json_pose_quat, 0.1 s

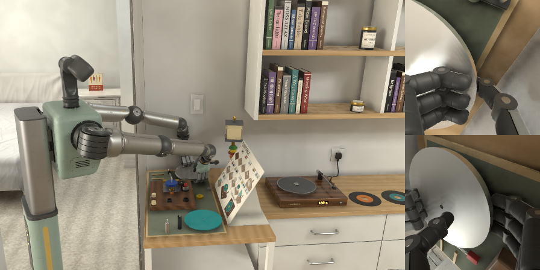R 726 107 43, 4 58 -82, -6 -81 -58, 52, tips 0 -35 145, 23 33 147, 0 34 147, -23 33 146. L 736 265 27, 4 -6 -100, 6 100 -6, 0, tips 0 1 145, 23 -11 108, 0 -11 108, -23 -11 108. Base. Camera -295 -1629 954, 49 81 -32, 86 -51 2
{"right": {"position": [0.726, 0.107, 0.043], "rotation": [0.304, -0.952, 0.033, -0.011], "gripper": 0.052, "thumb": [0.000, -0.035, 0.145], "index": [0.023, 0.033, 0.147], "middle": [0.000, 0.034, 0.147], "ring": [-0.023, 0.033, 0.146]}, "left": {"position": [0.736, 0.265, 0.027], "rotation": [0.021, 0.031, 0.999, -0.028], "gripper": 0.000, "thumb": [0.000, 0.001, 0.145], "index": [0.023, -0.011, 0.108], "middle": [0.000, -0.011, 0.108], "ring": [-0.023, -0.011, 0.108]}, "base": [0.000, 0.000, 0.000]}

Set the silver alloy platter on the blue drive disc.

{"right": {"position": [0.724, 0.108, 0.043], "rotation": [0.309, -0.951, 0.031, -0.010], "gripper": 0.036, "index": [0.023, 0.032, 0.147], "middle": [0.000, 0.024, 0.146], "ring": [-0.023, 0.031, 0.147]}, "left": {"position": [0.736, 0.264, 0.025], "rotation": [0.022, 0.033, 0.999, -0.027], "thumb": [0.000, 0.004, 0.148]}}
